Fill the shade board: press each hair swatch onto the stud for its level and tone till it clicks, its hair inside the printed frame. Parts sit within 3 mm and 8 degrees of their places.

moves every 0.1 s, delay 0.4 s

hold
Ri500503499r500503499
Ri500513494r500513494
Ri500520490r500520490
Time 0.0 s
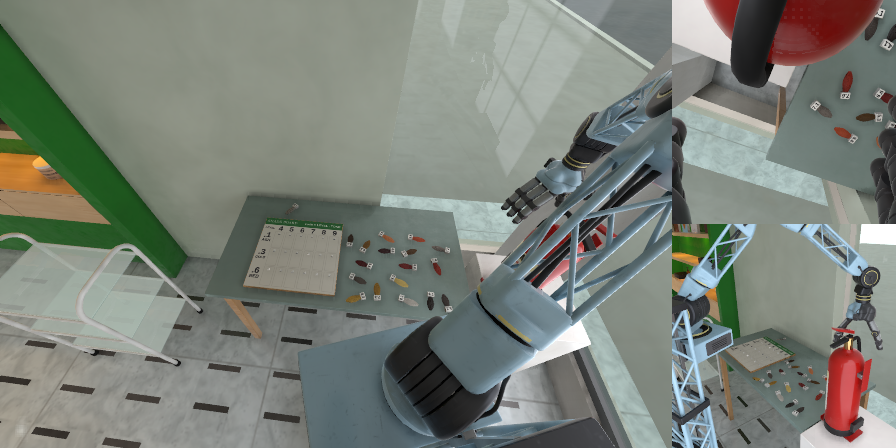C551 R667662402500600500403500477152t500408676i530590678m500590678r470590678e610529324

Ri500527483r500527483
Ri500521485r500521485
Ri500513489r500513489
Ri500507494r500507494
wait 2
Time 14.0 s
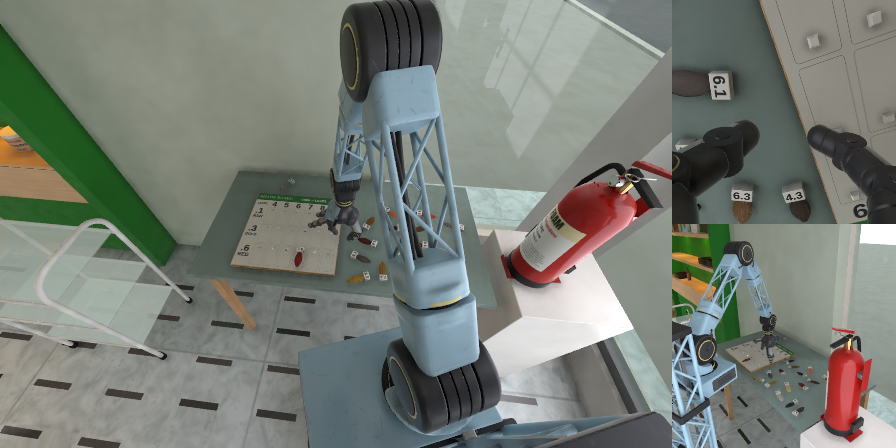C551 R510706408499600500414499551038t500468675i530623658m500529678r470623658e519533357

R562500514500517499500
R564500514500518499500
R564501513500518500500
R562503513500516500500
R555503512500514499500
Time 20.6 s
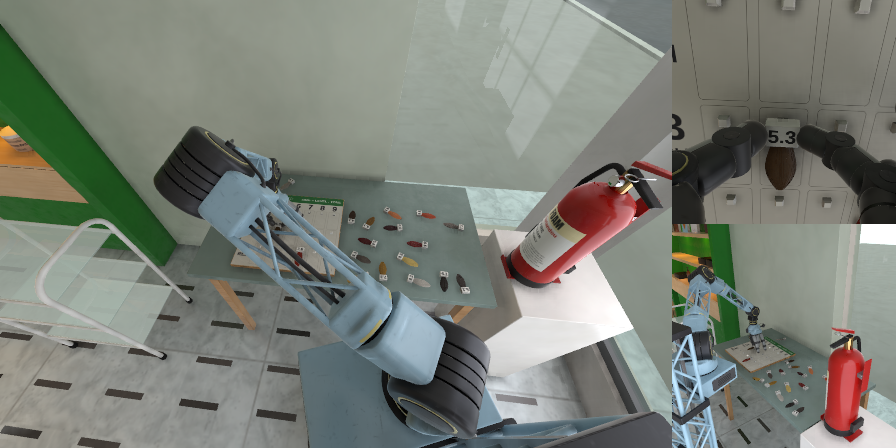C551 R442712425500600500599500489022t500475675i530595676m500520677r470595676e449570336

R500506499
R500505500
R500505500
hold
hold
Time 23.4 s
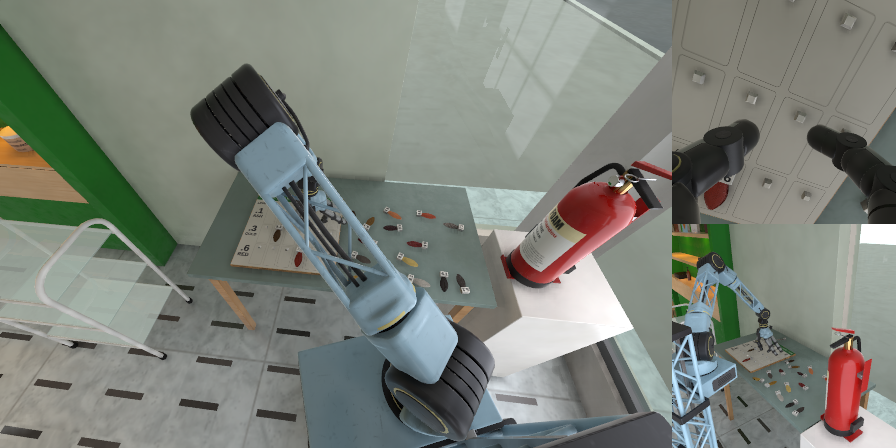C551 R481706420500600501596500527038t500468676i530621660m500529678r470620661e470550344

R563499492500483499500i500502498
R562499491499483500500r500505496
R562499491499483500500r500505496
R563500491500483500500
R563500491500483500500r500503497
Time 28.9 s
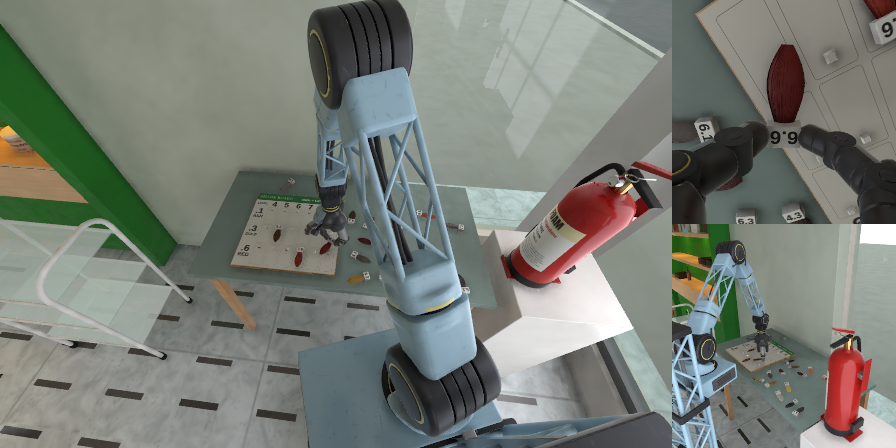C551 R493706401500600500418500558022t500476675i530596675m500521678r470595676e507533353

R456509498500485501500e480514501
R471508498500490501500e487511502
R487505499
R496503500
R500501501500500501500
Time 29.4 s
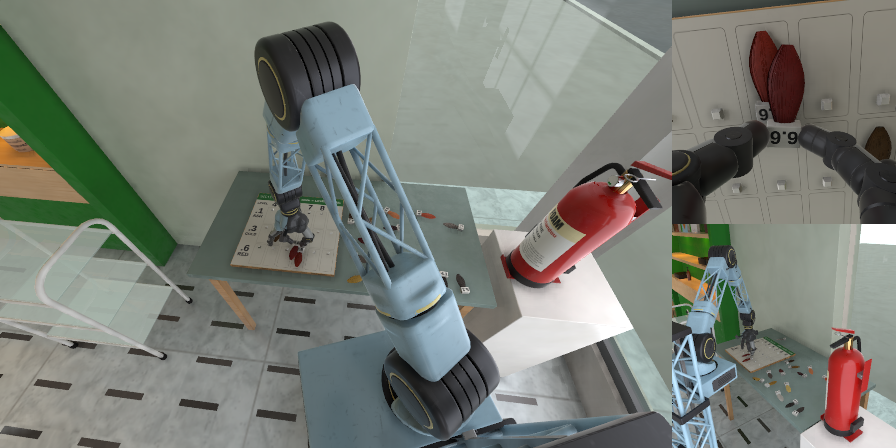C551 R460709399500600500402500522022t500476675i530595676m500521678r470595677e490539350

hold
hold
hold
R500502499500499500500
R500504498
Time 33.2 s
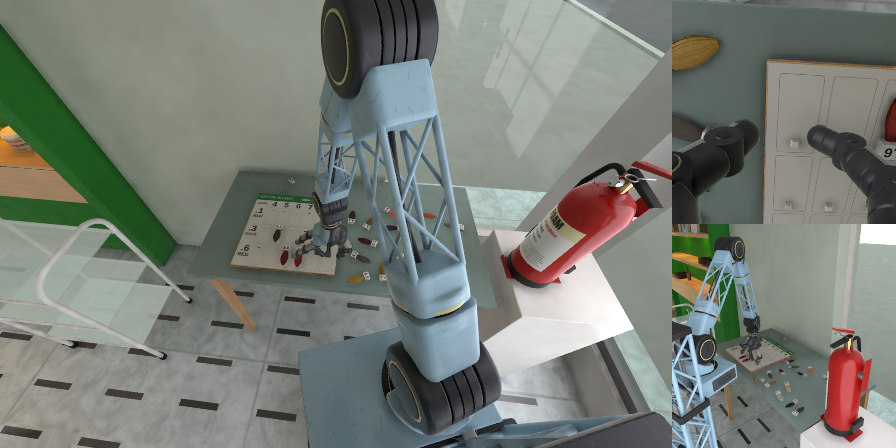C551 R499705383499600500400499510038t500468676i530624657m500529678r470624657e513527349

R557504482
R550504485
R540503488
R525502492
R512501496
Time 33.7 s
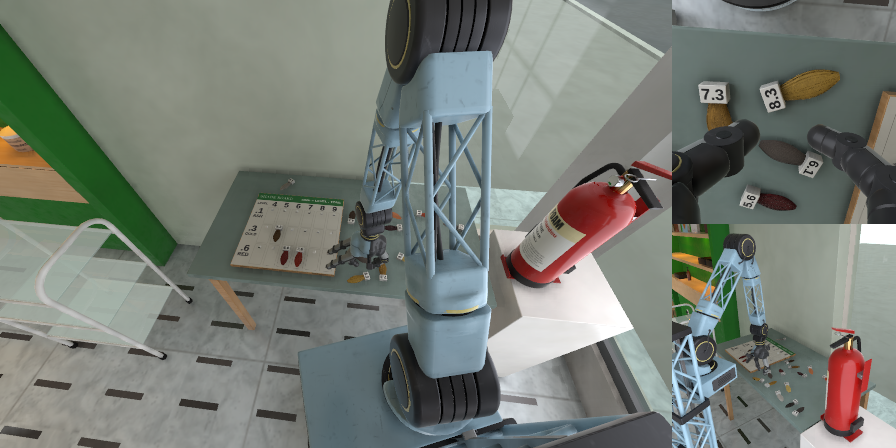C551 R530706374500600500400500509038t500468676i530624657m500529678r470625657e533524350

R504501499
hold
R500500500500500500500
hold
hold
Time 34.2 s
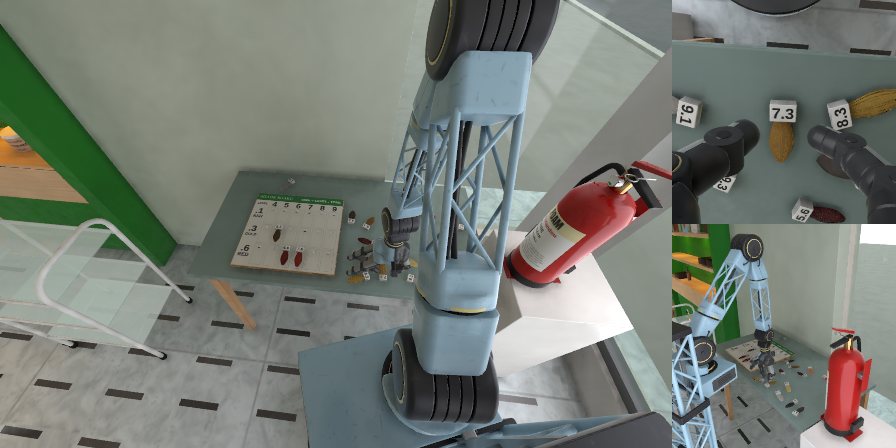C551 R544708369500600500400500509038t500468676i530624657m500529678r470625657e546524351

R500505500
R500510500
R500516500500499500500
R500519501
R500519500
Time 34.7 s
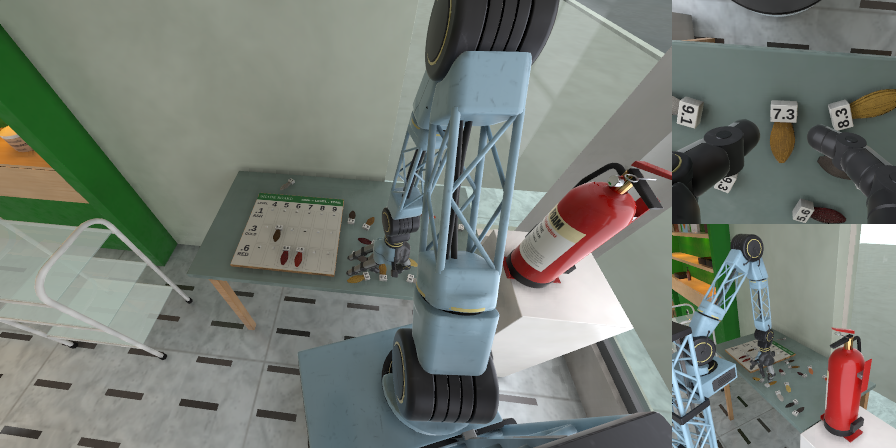C551 R545708369500600500400500509038t500468676i530624657m500529678r470625657e546524351

R500517500t500503500m500499500
R500512499t500506500m500495500
R500507500
Rt500506500m500495500
Rt500506500m500495500
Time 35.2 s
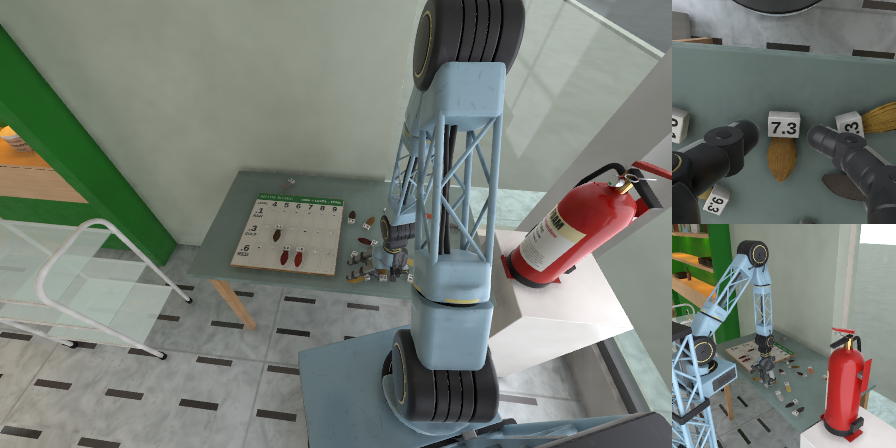C551 R545717369500600500400500508038t500468676i530624657m500529678r470625657e545531359

Rt500506500m500495500
Rt500503499m500496499
Rt500507497i500495504m500488496r500495504
Rt500512495i500493506m500480492r500493506
Rt500514494i500492506m500478491r500492506
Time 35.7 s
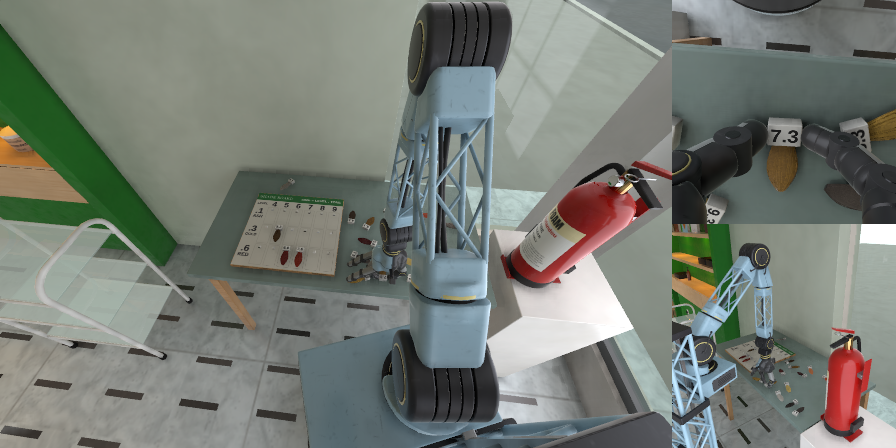C551 R545719369500600500400500508025t500475676i530624657m500524678r470625657e544534362

R500496500t500515494i500492506m500477491r500492506
R500491500t500514495i500492506r500492506
R498484500500502500500i500492505r500492505
R495478503500506500500i500492505r500492505
R486475509500516500500i500492505r500492505
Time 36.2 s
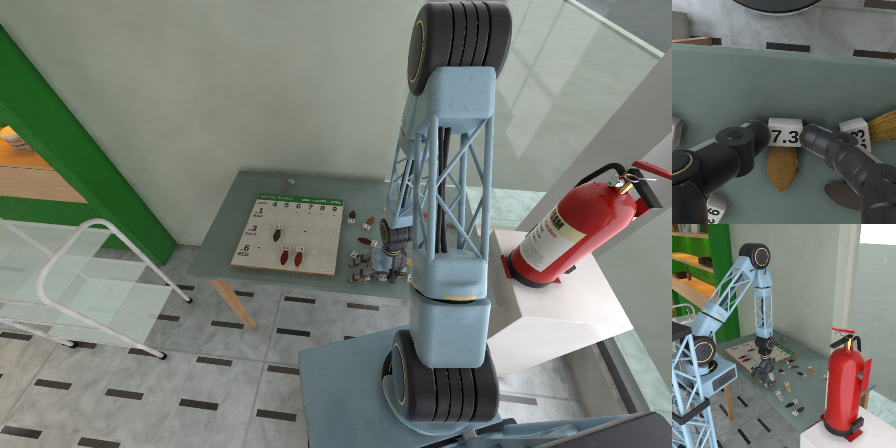C551 R545719369500600500400500508022t500477675i530617663m500523678r470617663e544534362

R476476516500527500500i500492505r500492505
R467484521500536500500i500492504r500492505
R464491524500542500500i500491504r500492504e461498494
R463497525499544500500e457504498
R463499526500543501500e457507499
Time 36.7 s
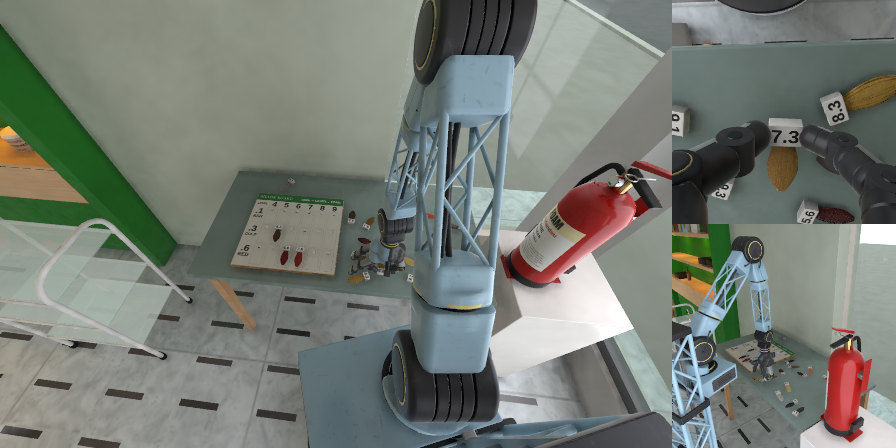C551 R541709372500600500403500524022t500477675i530605671m500523678r470605671e543527354

R464501526500542500500e456509499
R465500525500541500500e455510498
R464501525500542500500
R465501525501543500500
R465501526501543500500
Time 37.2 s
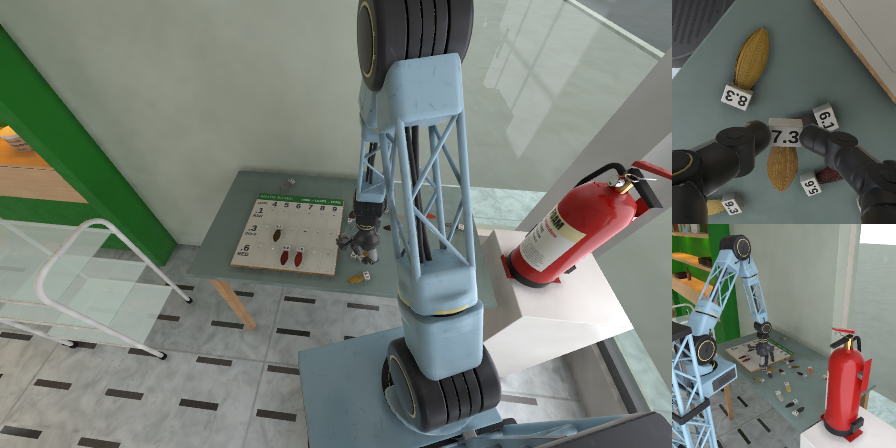C551 R522706384500600500447500585022t500477675i530595676m500523678r470596676e523526350

R465501526501543500500
R465501526501543500500
R464500525501542500500
R464500524500541500500
R465501524500541500500
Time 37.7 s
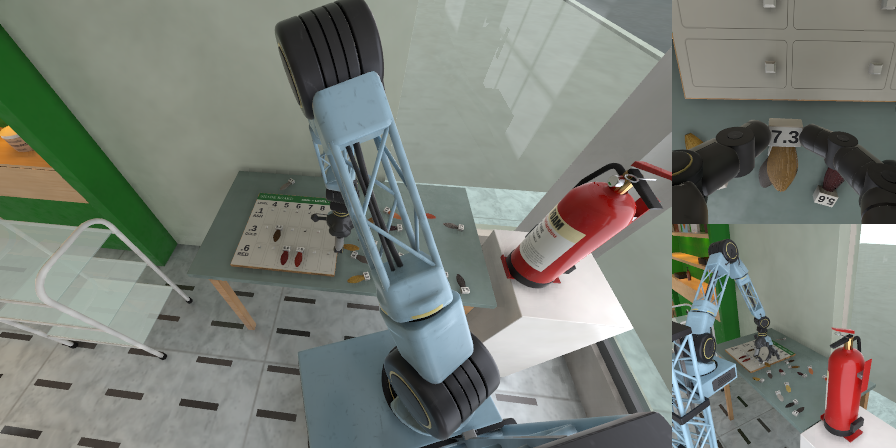C551 R503706398500600500522500598022t500477675i530595676m500523678r470596676e499532348

R466501524501540500500
R467502523501540500500
R467505522501539500500e463531491
R469508522501536500500
R475510517501529500500
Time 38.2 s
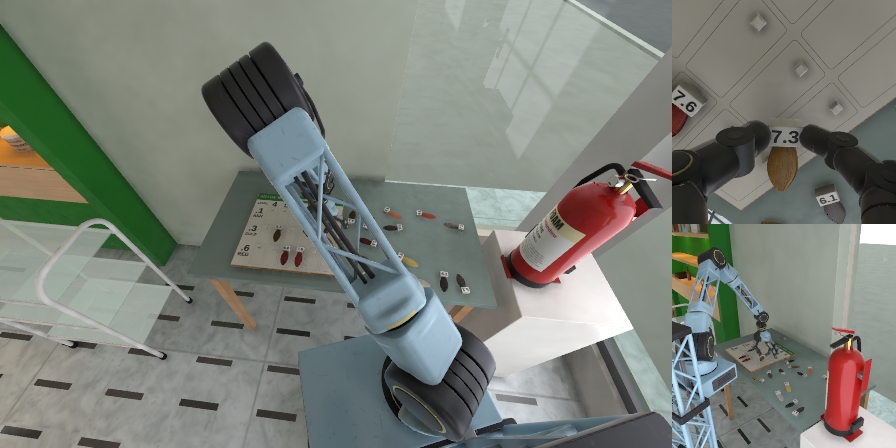C551 R485707411500600499584500555022t500477675i530595676m500523678r470596676e475544342

R484509512501520501500
R492506506500510501500
R498503502
hold
R501500500501500500500
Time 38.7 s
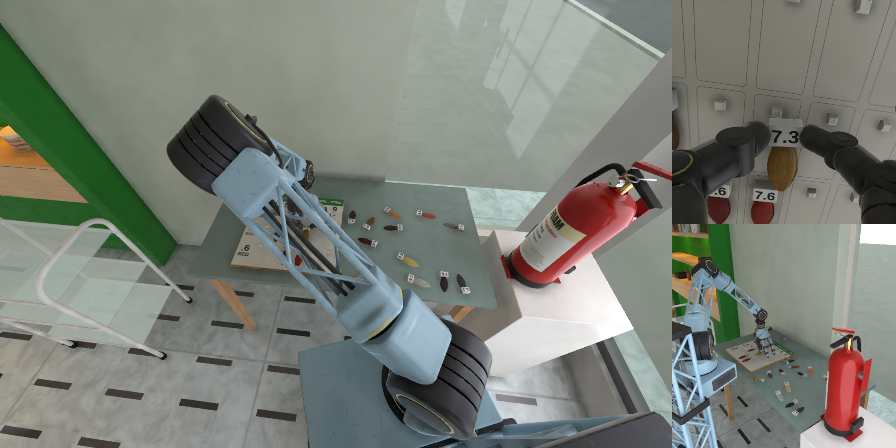C551 R470710421501600500600499495022t500477675i530595676m500523678r470596676e458559339

hold
hold
R501502500
R501504500
R500506499
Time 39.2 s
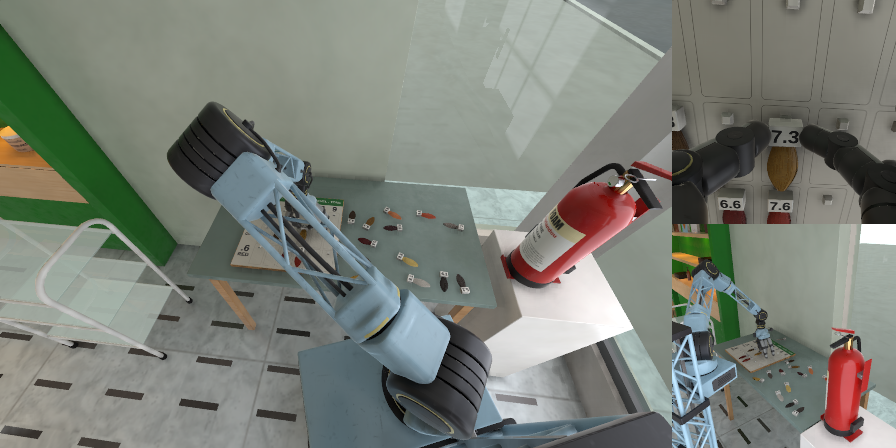C551 R468711422500600500599500489022t500477675i530595676m500523678r470596676e456562339

R500507499
R500508499
R500508500
R500507500
R501506500
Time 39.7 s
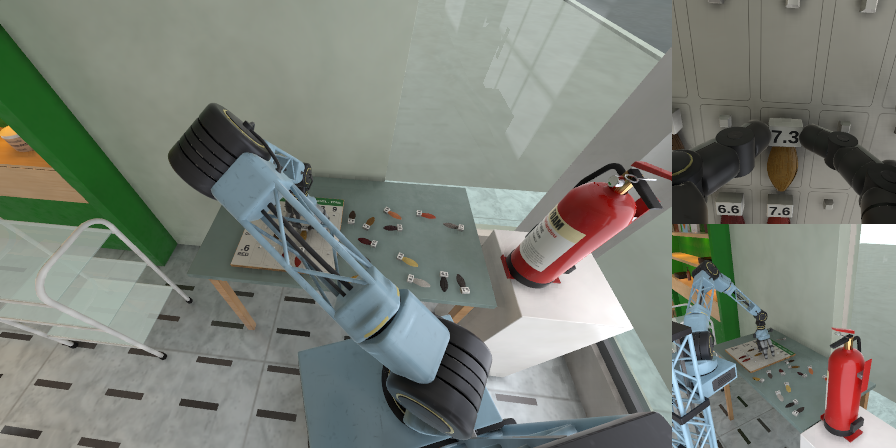C551 R468713422500600500599500490022t500477675i530595676m500523678r470596676e456563340

hold
hold
R500502499t500507498m500488496
R501501499t500499500m500499500
R501501499m500501500
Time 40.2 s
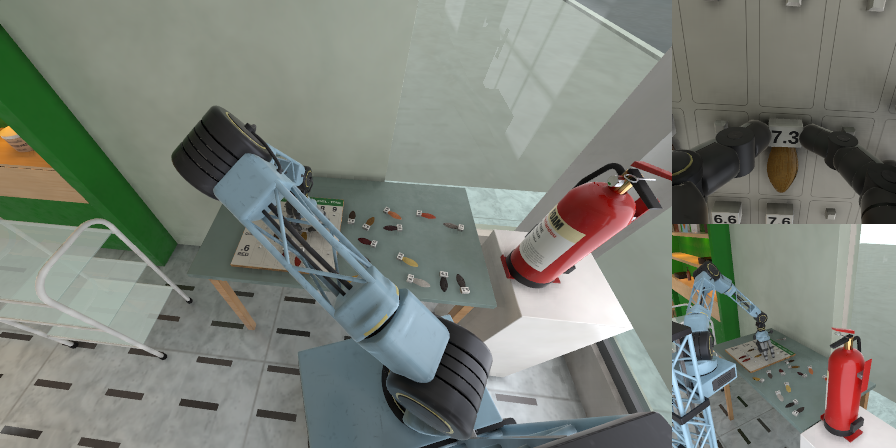C551 R468716422500600500599500490022t500477675i530595676m500522678r470596676e456565342

hold
Rt500500499m500501500
Rt500499500i500502499m500501500r500502499
R500500499t500497500m500503500
R500497500t500497500
R500494500t500497500
R502488501500499500500i500511495m500499500r500511494
R507483501500497500500t500497500i500519490m500501500r500517490e503491496
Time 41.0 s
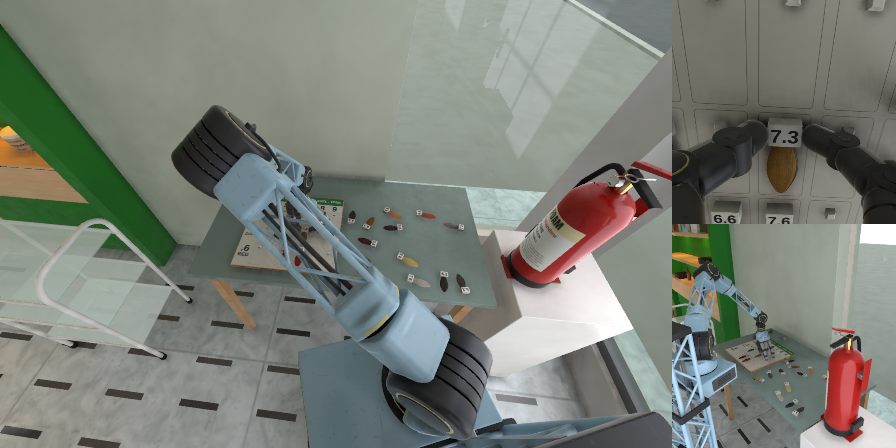C551 R468716422500600500599500490026t500475675i530595676m500524678r470596676e456564341

R521480504500493500500t500496500i500516490m500503500r500516490
R535482506500489500500i500515489r500515490
R550487510500485500500i500511491r500511491
R558494513499481500500i500509493r500507494
R561499513499480500500r500504496e537491529
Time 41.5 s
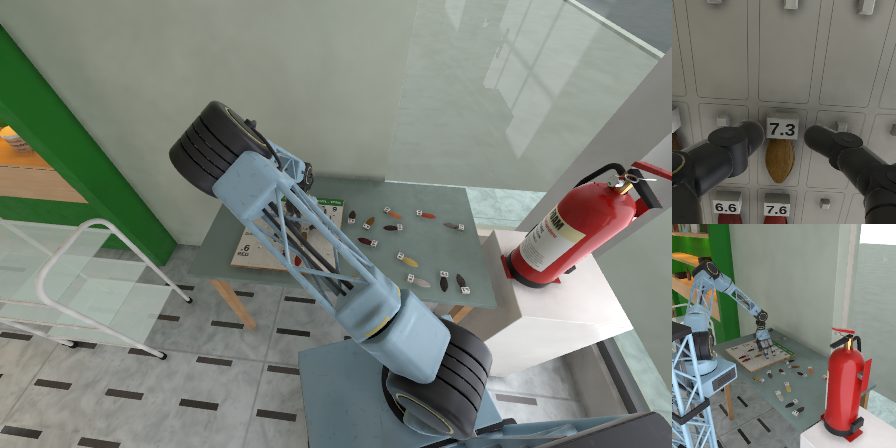C551 R470711422500600500600500491032t500471675i530607670m500527678r470607670e457562340

R561501513500480500500r500505496e538494528
R561500513500480500500e540494527
R563499514500480500500r500504496e542494527
R564498514500480500500
R564499513500480500500r500501499
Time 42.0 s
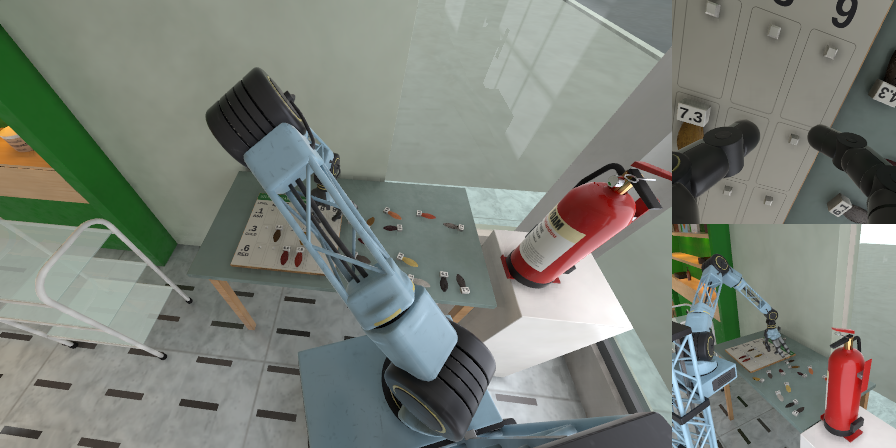C551 R495706427500600500598500520038t500468675i530624657m500530678r470620661e473554350

R563500513500480500500
R562501513500479499500
R561500512500479499500
R562499512500480500500e545502516
R563499513501480500500e546504515
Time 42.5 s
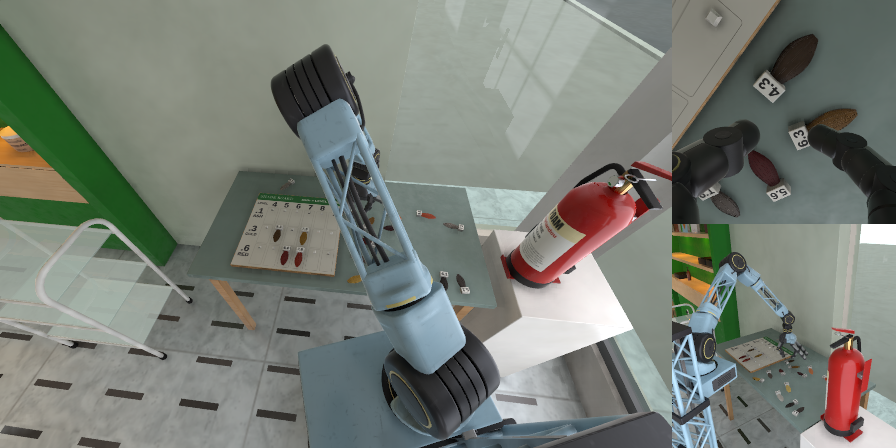C551 R527706434500600500584500555038t500468675i530624657m500530678r470625657e495551364

R564500513501480500500e547506515
R563501513500480500500
R562504513500481500500
R555505511500483500500
R544504509501486500500
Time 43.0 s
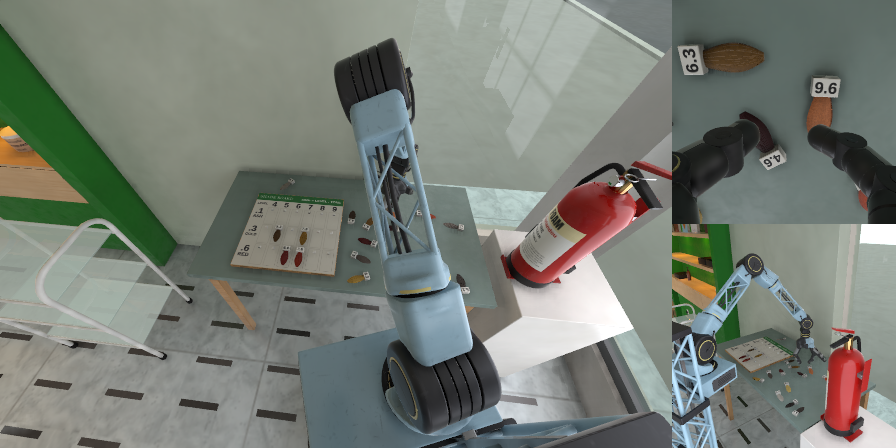C551 R560706441500600500557500582038t500468675i530624657m500530678r470625657e520551374

R527503506501492500500
R513502502501496500500
hold
R501499499
hold
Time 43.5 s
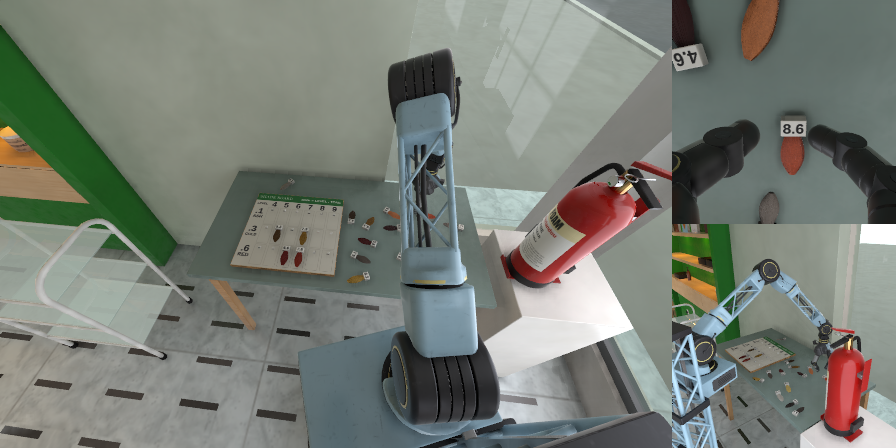C551 R589708447500600500527501596038t500468675i530624657m500530678r470625657e543557380

hold
R500505501
R500510501
R500516501
R499518500
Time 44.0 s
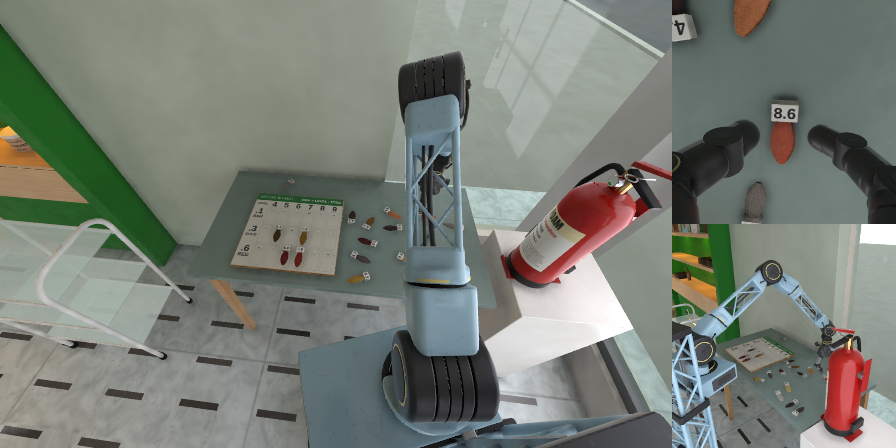C551 R593708448499600500524500597038t500468675i530624657m500530678r470625657e546557380

R499518500
R500516500t500501500m500499500e498512506
R500512500t500504500m500495500e497510505
R500508500e499506503
R500503501t500504500m500495500e501502501
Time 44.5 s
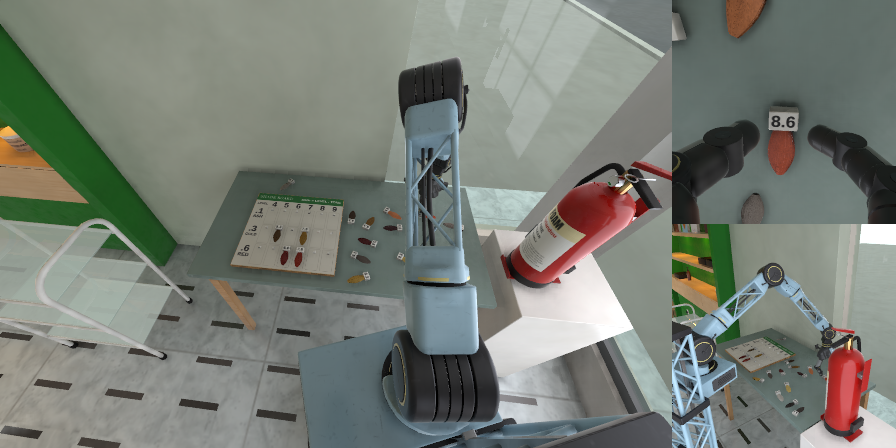C551 R593714448500600500524500597038t500468675i530624657m500530678r470625657e547561383

Rt500504500m500495500e501500500
Rt500504500m500495500
Rt500504500m500495500
Rt500501500m500496499
Rt500506498i500495504m500488496r500495504
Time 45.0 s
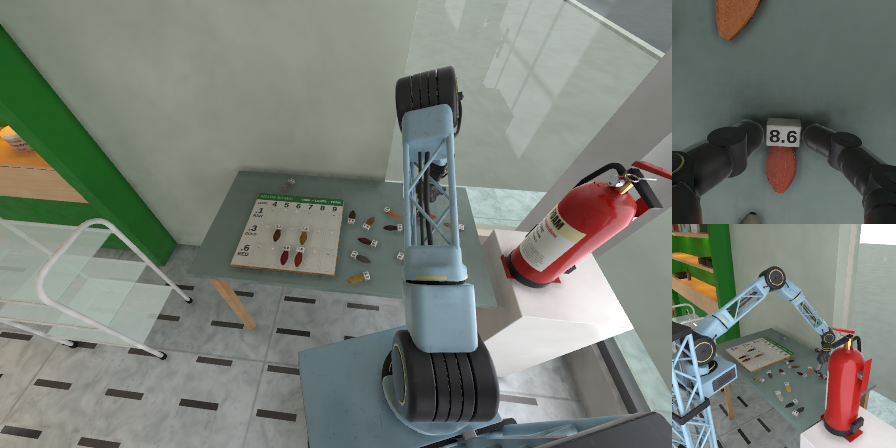C551 R593719448500600500524500597030t500472675i530624657m500525678r470625657e547565385

R500499499t500512496i500493506m500481492r500493506
R500496500t500514495i500493506m500479491r500493506
R500491500t500515495i500492506m500479492r500492506
R498484499500501500500i500492506r500492506
R493478496500503500500i500492506r500492506
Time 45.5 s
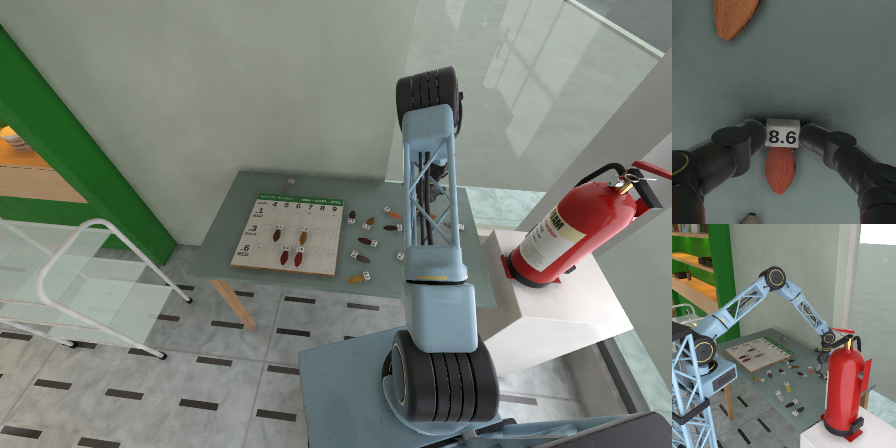C551 R593719448500600500524500597024t500474676i530623658m500521678r470624658e547565385

R480476491499507500500i500492505r500492505
R466477485499512500500i500492505r500492505
R453484479500517500500i500494504r500492505
R445491475500520500500i500494503r500492504
R441497473499521500500e451486483
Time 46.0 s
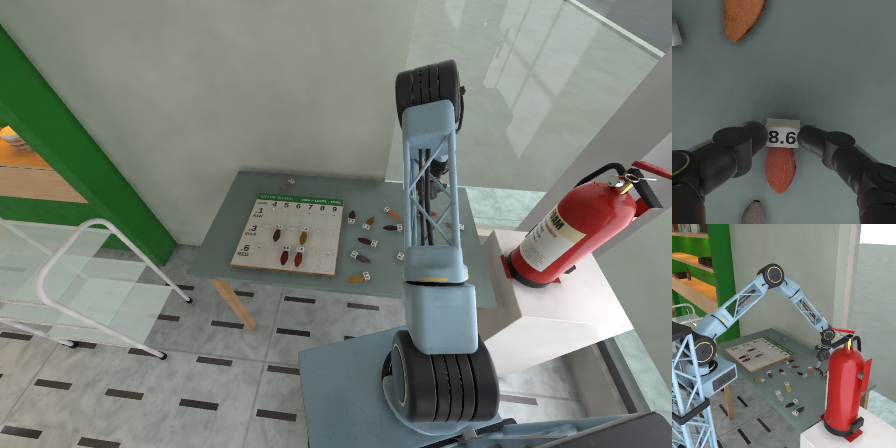C551 R592713448500600501526499597022t500475675i530612668m500520678r470612667e545560382

R440500472499521500500
R439501472499521500500i500496502r500496502
R440500472499522500500
R440499472499522500500
R441498472499521500500e453493475
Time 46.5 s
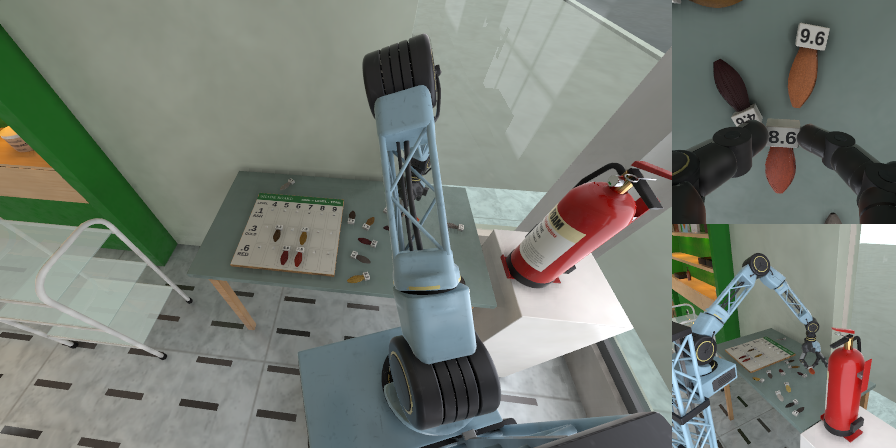C551 R568706437500600501554500584022t500475675i530600674m500521678r470599674e526549373

R441499473500521500500e452496474
R439501474500521500500
R438501473499521500500
R439500472499521500500
R439501471500521500500
